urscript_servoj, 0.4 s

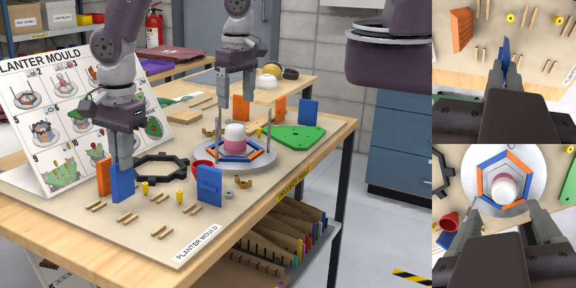R joints -28 37 38 77 0 28 42, 430 7 162, 0 0 -100, -25 -97 0, 74. L joints 19 55 24 74 0 27 -110, 487 340 111, 1 0 -100, -100 0 -1, 9. Torso joints 909. Base. Camera -88 901 467, 50 -78 -38, -84 -54 0
servoj([-0.4864, 0.6422, 0.6657, 1.3375, -0.0002, 0.4953, 0.7395]) # right
rq_move(55) # right
servoj([0.3394, 0.9590, 0.4181, 1.2852, 0.0014, 0.4674, -1.9162]) # left
rq_move(231) # left
set_torso([0.909])
set_base([0.000, 0.000, 0.0000])

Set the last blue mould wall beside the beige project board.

servoj([-0.4845, 0.7837, 0.6763, 1.2494, 0.0010, 0.4314, 0.7368]) # right
servoj([0.3376, 1.0074, 0.4199, 1.2527, 0.0014, 0.4502, -1.9139]) # left
rq_move(255) # left
set_base([0.000, 0.000, -0.0001])
